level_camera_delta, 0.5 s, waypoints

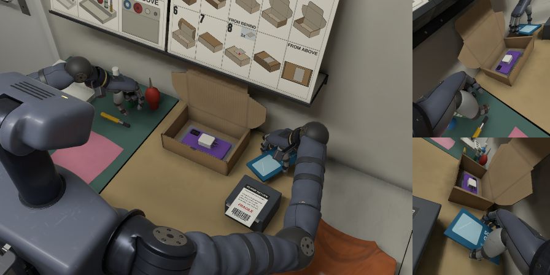R 184 1080 834, 0 100 0, -58 1 82, 75, tips 15 5 126, 21 94 126, 4 95 125, -13 95 122, -28 94 107. L -247 1009 982, 12 99 -7, -86 6 -50, 16, tips 15 -25 124, 15 -68 125, 7 -43 74, -10 -40 66, -21 -39 60. Base. Camera 1135, -2 76 65, 100 2 0

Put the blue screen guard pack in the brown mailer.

R487454497501564499485t500512500i500492501m500498500r500498500 L500500500500500500501t500500500i500500500m500500500r500500500l500500500 B500500500
